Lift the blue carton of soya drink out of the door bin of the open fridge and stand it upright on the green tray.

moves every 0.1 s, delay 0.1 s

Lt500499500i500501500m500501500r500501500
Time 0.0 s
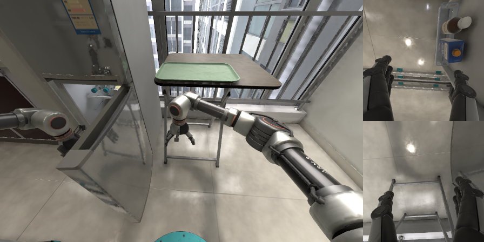C542 R501631355500600500400500507126t500425645i523574647m500574647r477574647e575576318 L383632332500600500600500493126t500576645i523426647m500426647r477426647e352534266

L498501497499498499500t500497502i500502501m500502501r500502501
L495503493497495497500t500493502i500504501m500504501r500503501
L492505489494491495500t500498500i500501500m500501500r500501500
L490506486493488493500t500490503i500505502m500505502r500505502
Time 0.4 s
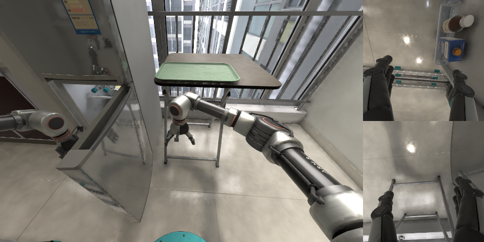C542 R501631355500600500400500507126t500425645i523574647m500574647r477574647e575576318 L381632330503600497600497499126t500572646i523429647m500429647r477428647e351536265

L488507485492487492500t500501498i500501499m500501499r500501499
L488507484491487492500t500499500i500501500m500501500r500501500
L488507484491486492500t500493502i500504501m500504501r500504501
L489508483491486492500t500499498i500502499m500502499r500502499
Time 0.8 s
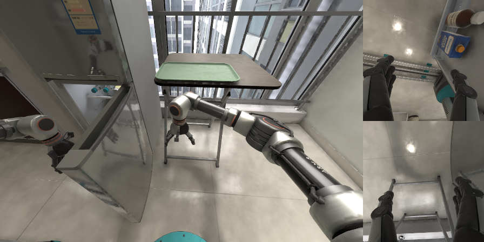C542 R501631355500600500400500507126t500425645i523574647m500574647r477574647e575576318 L376636322519597485596485523120t500569647i523431648m500431648r477431648e347546257

L489508485492487492500t500499498i500503499m500503499r500503499
L489508486492487492500t500501498e497534484
L490509487491486492500t500499499i500503499m500503499r500503499e499534486
L492511488491486492500t500497500i500504500m500504500r500504500e500528489
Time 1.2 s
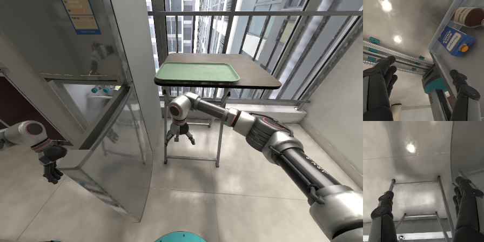C542 R501631355500600500400500507126t500425645i523574647m500574647r477574647e575577318 L372639317533592480588478542115t500567645i523434647m500434647r477434647e346556251

L494512491491487492500i500505500m500505500r500505500e502528494
L496513495491487492500t500497500r500504500e504529497
L499515501492487493500i500503500m500503500r500504500
L503517505492487493500t500498499i500503500m500503500r500503500
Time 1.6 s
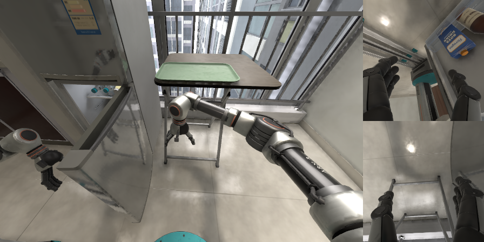C542 R501631355500600500400500507126t500425645i523574647m500574647r477574647e575577318 L370645314551583477572474565106t500563646i523440647m500440647r477440647e347573248

L506517509492487492500t500497499
L509516511491487492500t500498500i500501500m500501500
L511514511491486492500t500492502i500505501m500505501r500506501
L512513512492486492500t500499500i500502500m500502500r500502500
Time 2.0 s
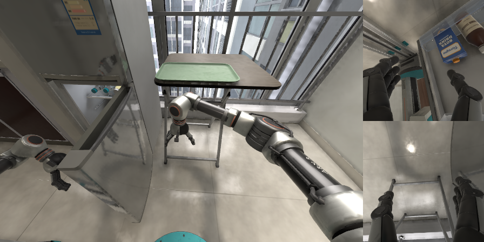C542 R501631355500600500400500507126t500425645i523574647m500574647r477574647e575577318 L374652318566572478553476582100t500560645i523442647m500442647r477442647e353588253

L512512512492487492500t500497500i500502500m500502500r500502500
L512512511492487492500t500491500i500505500m500505500r500504500
L513511512492486493500t500499500i500501500m500501500r500501500
L513511512492486493500t500502500i500499500m500499500r500499500
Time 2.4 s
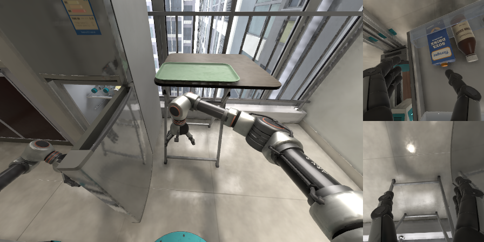C542 R501631355500600500400500507126t500425645i523574647m500574647r477574647e575577318 L380657324578561485532483593090t500554646i523446647m500446647r477446647e358598257

L513511512492487492500t500504499
L513511512492487492500
L513510511492486492500
L513510511492486492500
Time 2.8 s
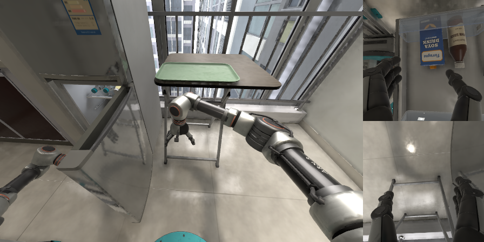C542 R501631355500600500400500507126t500425645i523574647m500574647r477574647e575577318 L385661329586551493513491599096t500558645i523444647m500444647r477444647e362604259

L511509509493489494500
L508507507495492496500
L505504505498495497500
hold
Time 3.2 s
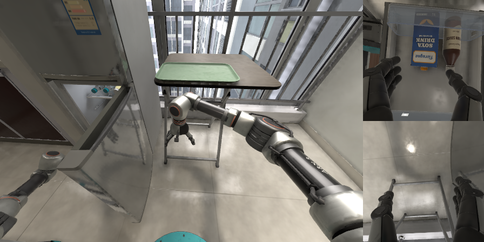C542 R501631355500600500400500507126t500425645i523574647m500574647r477574647e575577318 L390664333591542503497500600096t500558645i523444647m500444647r477444647e366610259

hold
hold
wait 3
L512503498500497500500
L525507496500495500500
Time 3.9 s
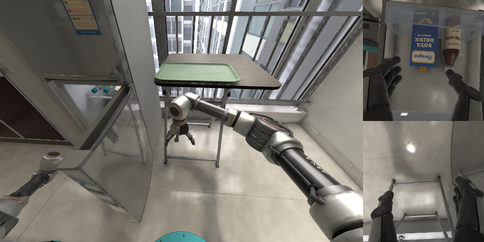C542 R501631355500600500400500507126t500425645i523574647m500574647r477574647e575577318 L390664333591542504496500600096t500558645i523444647m500444647r477444647e366610257

L530510497500495500500
L531511499500496500500
L528512500
L524511501500499500500
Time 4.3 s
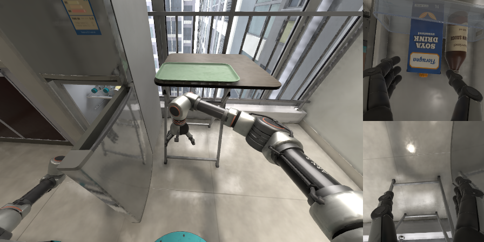C542 R501631355500600500400500507126t500425645i523574647m500574647r477574647e575577318 L404669332590542509490500599096t500558645i523444647m500444647r477444647e368614251

L521509502
L518508502
L510505501
hold
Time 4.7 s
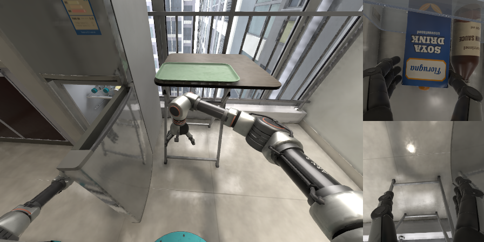C542 R501631355500600500400500507126t500425645i523574647m500574647r477574647e575577318 L412673333590543510489500599096t500558645i523444647m500444647r477444647e371617251

L500500500
Lt500495500i500502500m500502500r500502500
Lt500493500i500504500m500504500r500504500
Lt500496500
Lt500500501i500504500m500504500r500504500
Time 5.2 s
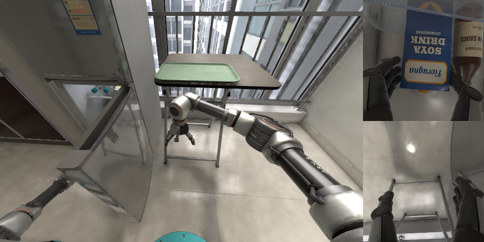C542 R501631355500600500400500507126t500425645i523574647m500574647r477574647e575577318 L412673333590543510489500599091t500556645i523446647m500446647r477446647e371617251

Lt500501500i500504500m500504500r500504500
Li500504500m500504500r500504500
Li500504500m500504500r500504500
Li500504500m500504500r500504500
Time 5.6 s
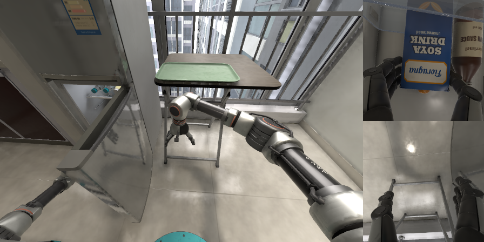C542 R501631355500600500400500507126t500425645i523574647m500574647r477574647e575577318 L412673333590543510489500599089t500557645i523451647m500451647r477451647e371617251

Li500505500m500505500r500505500
Li500499500
Lt500491501i500502500m500502500r500502500
Lt500479500i500507500m500507500r500507500
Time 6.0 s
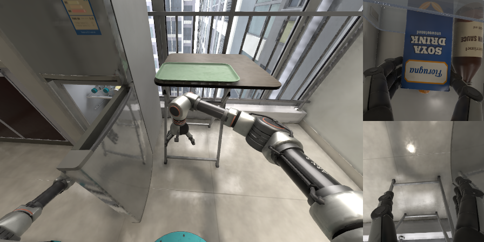C542 R501631355500600500400500507126t500425645i523574647m500574647r477574647e575577318 L412673333590543510489500599087t500558645i523452647m500453647r477453647e371617250

Lt500469498i500514499m500512499r500512499
Lt500467497i500515499m500515499r500515499
Lt500467497i500517499m500517499r500517499
Li500517499m500517499
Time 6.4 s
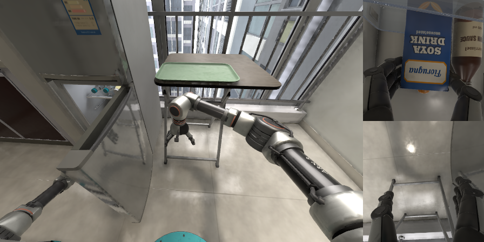C542 R501631355500600500400500507126t500425645i523574647m500574647r477574647e575577318 L412673333590543510489500599083t500554645i523453647m500453647r477454647e371617251

hold
hold
L500487500
L500473501e490492493
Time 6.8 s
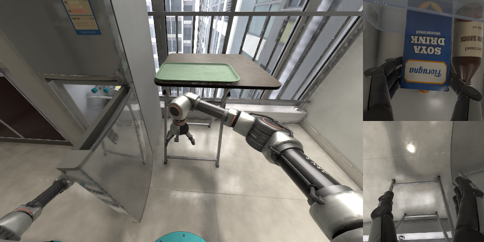C542 R501631355500600500400500507126t500425645i523574647m500574647r477574647e575577318 L412673333590543510489500599082t500554645i523453647m500454647r477454647e371617251

L498461502
L497455501
L494455501
L488460500
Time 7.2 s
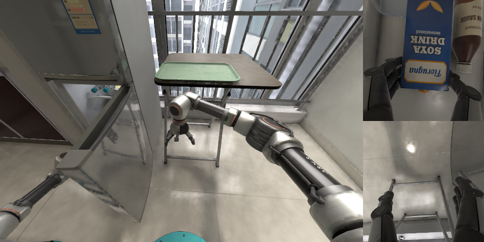C542 R501631355500600500400500507126t500425645i523574647m500574647r477574647e576576318 L412658333590543510489500599082t500553645i523453647m500454647r477454647e365611247

L473473498
L459485496
L453492494
L453491495
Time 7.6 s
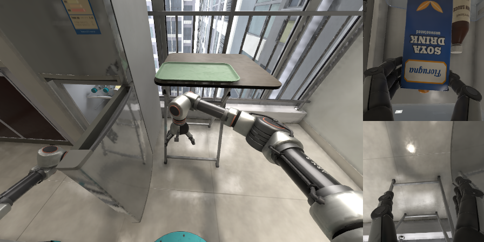C542 R501631355500600500400500507126t500425645i523574647m500574647r477574647e576576318 L398646332590543510489500599082t500553645i523453647m500454647r477454647e358601246

L458482499500499500500
L465471502
L479458507500498500500
L492450511500497500500
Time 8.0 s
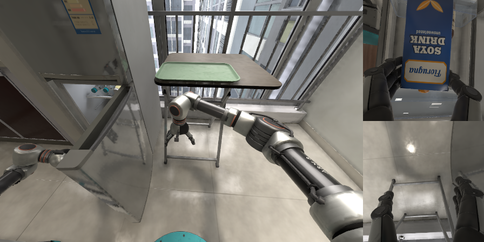C542 R501631355500600500400500507126t500425645i523574647m500574647r477574647e576576318 L382639331590543511488501599082t500553645i523453647m500454647r477454647e356596247

L498446512501497499500e492481500
L498446512501497499500
L498446512500497500500
L499446512500497500500
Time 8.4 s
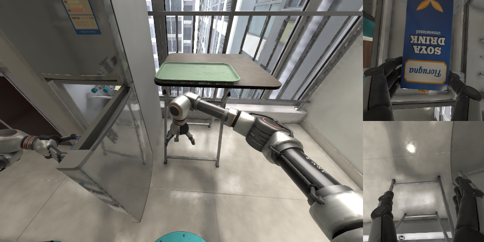C542 R501631355500600500400500507126t500425645i523574647m500574647r477574647e576577318 L380617337589543515483500599082t500553645i523453647m500454647r477454647e352587248

L499446512501497499500
L498447512501497499500
L498447512500497499500
L499446511500497499500
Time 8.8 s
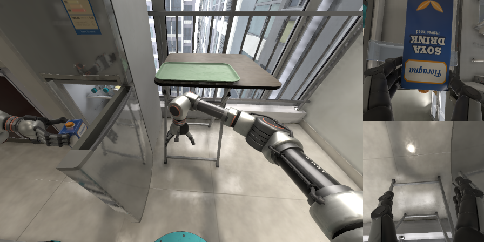C542 R501631355500600500400500507126t500425645i523574647m500574647r477574647e576577318 L379594342588543519478500598082t500553645i523453647m500454647r477454647e349576250

L499447511501497500500
L498449511501497500500e500484513
L498449512501496499500e503496520
L499449513501496499500e506501525
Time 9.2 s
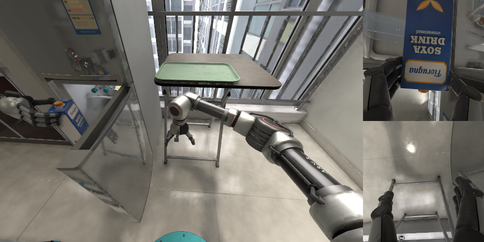C542 R501631355500600500400500507126t500425645i523574647m500574647r477574647e575576318 L379571347587543523474500597082t500553645i523453647m500454647r477454647e347566255

L500447512501497499500
L500445511501497500500
L502444511501496500500
L505444510501495499500
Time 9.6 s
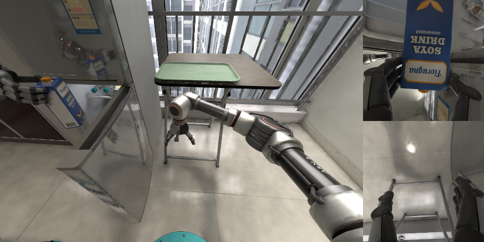C542 R501631355500600500400500507126t500425645i523574647m500574647r477574647e575576318 L378546354586543528469501595082t500553645i523453647m500454647r477454647e352564272

L510445508501494499500
L516447506501493500500
L524451502501492500500
L532456498501490499500
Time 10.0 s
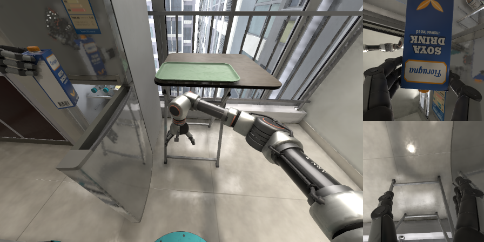C542 R501631355500600500400500507126t500425645i523574647m500574647r477574647e575576318 L383526357583543535461501592082t500553645i523453647m500454647r477454647e356558280

L540465494501489499500
L546474490501488499500
L549484487501488499500
L551492484501488499500
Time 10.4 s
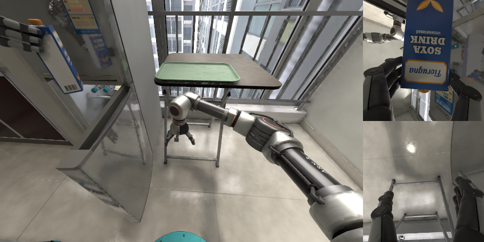C542 R501631355500600500400500507126t500425645i523574647m500574647r477574647e575576318 L402510355575543550444500583082t500553645i523453647m500454647r477454647e355554279

L552497483501489499500
L552499483501489500500
L551499483501489500500
L549498483501490499500
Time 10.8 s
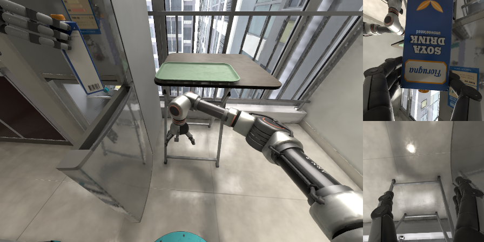C542 R501631355500600500400500507126t500425645i523574647m500574647r477574647e575576318 L422510349565543562431500572082t500553645i523453647m500454647r477454647e354553277

L540498487500492499500
L529498491500495500500
L516498494501498500500
hold
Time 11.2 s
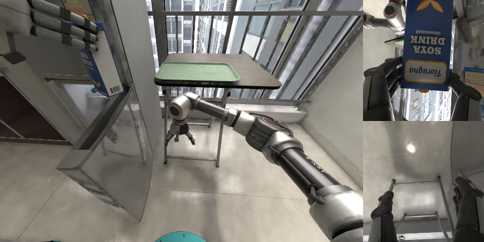C542 R501631355500600500400500507126t500425645i523574647m500574647r477574647e575576318 L440509344557543570422500563082t500553645i523453647m500454647r477454647e357548283

hold
L500499499
L501499500
L508498506500499500500
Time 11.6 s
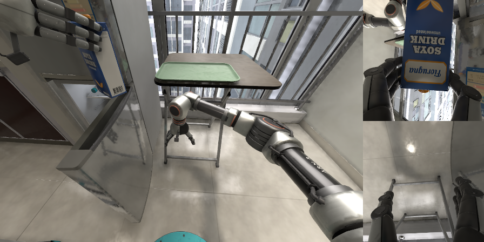C542 R501631355500600500400500507126t500425645i523574647m500574647r477574647e575576318 L441509343557542571422500562082t500553645i523453647m500454647r477454647e358548284

L518498515500497500500
L529498523501496500500
L536499529501495499500
L539499532501495499500
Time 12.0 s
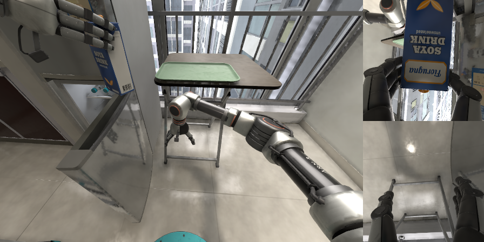C542 R501631355500600500400500507126t500425645i523574647m500574647r477574647e575576318 L448510350554543573420500560082t500553645i523453647m500454647r477454647e363546292

L540498533501495500500
L540498533501494500500
L540498533501494499500
L540499533501494499500
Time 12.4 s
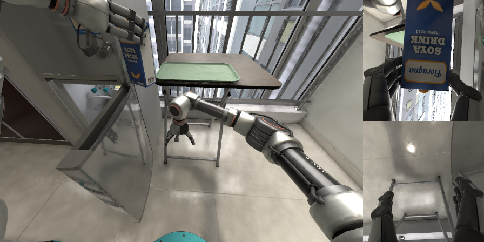C542 R501631355500600500400500507126t500425645i523574647m500574647r477574647e575576318 L466510365548543577415500553082t500553645i523453647m500454647r477454647e378541307

L539499533502494500500
L540498533502495500500
L540498533501495499500
L540498533501494499500
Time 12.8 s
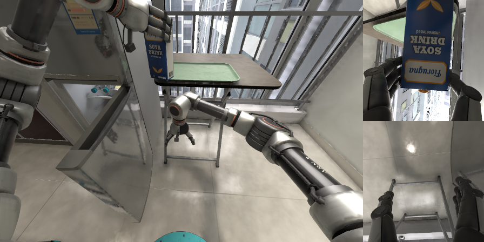C542 R501631355500600500400500507126t500425645i523574647m500574647r477574647e575576318 L486510383541542581411500545082t500553645i523453647m500454647r477454647e400536320

L540498533502494500500
L539498533502495500500
L539498533502495499500
L540498533501494499500
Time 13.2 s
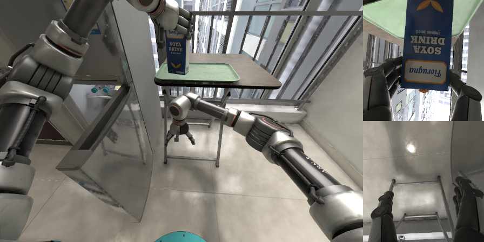C542 R501631355500600500400500507126t500425645i523574647m500574647r477574647e575576318 L503511398534541584407500537082t500553645i523453647m500454647r477454647e421531326

L540498533501494500500
L539499532502494500500
L538501532502495499500
L530509526502496499500
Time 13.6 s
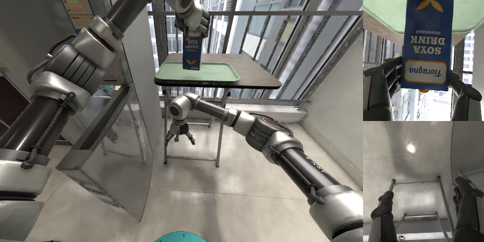C542 R501631355500600500400500507126t500425645i523574647m500574647r477574647e575576318 L521511414526541587404501529082t500553645i523453647m500454647r477454647e445527326

L518519517
L508521510501499500500
L502518505
L501513500
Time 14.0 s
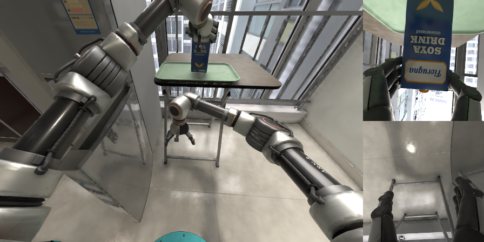C543 R501631354500600500400500507126t500425645i523574647m500574647r477574647e575576318 L528520421524541588403501526082t500553645i523453647m500454647r477454647e451530326

L499509499501500500500
L499503499
hold
hold
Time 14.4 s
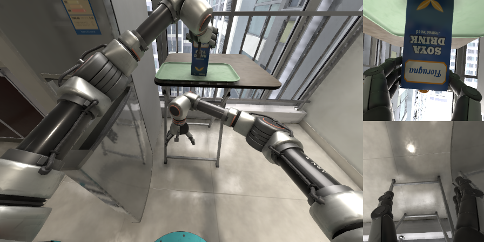C542 R501631355500600500400500507126t500425645i523574647m500574647r477574647e575577318 L528523421524540589403500526082t500553645i523453647m500454647r477454647e450532327

L500502501t500481500i500510500m500510500r500510500
L500501501t500497500i500502500m500502500r500502500
Lt500501500i500499500m500499500r500499500
Lt500501500i500499500m500499500r500499500
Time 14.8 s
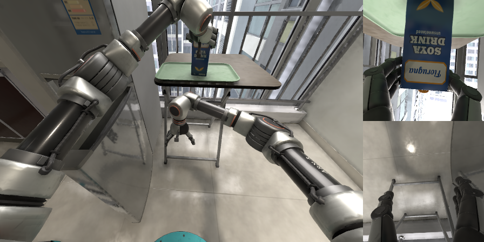C542 R501631355500600500400500507126t500425645i523574647m500574647r477574647e575577318 L528523421524540589403500526084t500555645i523452647m500453647r477453647e450532327

Lt500501500i500499500m500499500r500498500
Lt500502500i500498500m500498500r500498500
Lt500506500i500493500m500492500r500492500
Lt500504500i500492500m500491500
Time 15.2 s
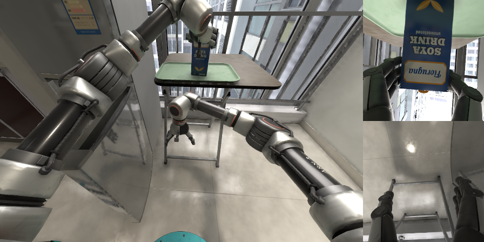C542 R501631355500600500400500507126t500425645i523574647m500574647r477574647e575577318 L528523421524540589403501526089t500557645i523450647m500450647r477450647e450532327

Lt500501500i500495500m500494500r500495500
Lm500499500
Lt500498500
L499499498t500501500i500498500m500499500r500498500
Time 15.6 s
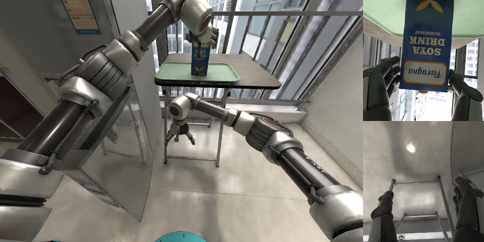C542 R501631355500600500400500507126t500425645i523574647m500574647r477574647e575576318 L528523421524540589403501526097t500558645i523444647m500443647r477444647e450532327

L497498490t500505501i500495500m500495500r500494500
L495497482t500503501i500497500m500497500r500497500
L493495475t500506500i500495500m500494500r500494500
L492493471t500502500i500498500m500498500r500498500
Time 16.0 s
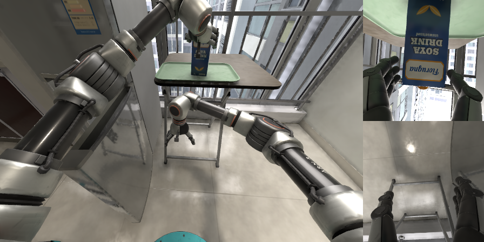C542 R501631355500600500400500507126t500425645i523574647m500574647r477574647e575576318 L527522416524540589403501526103t500562645i523440647m500440647r477440647e444532328

L492489468t500504500i500496500m500496500r500496500
L491486467
L491484467t500502500e483487496
L492483468
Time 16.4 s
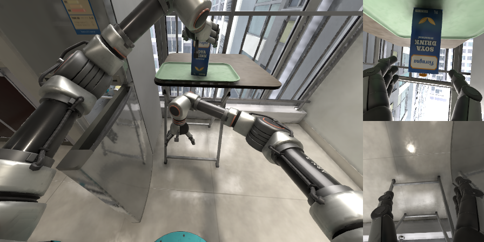C542 R501631355500600500400500507126t500425645i523574647m500574647r477574647e575577318 L523518403524539589403501526111t500565645i523437647m500437647r477437647e438531327

L494486474
L495490483
L498495492
L500498497
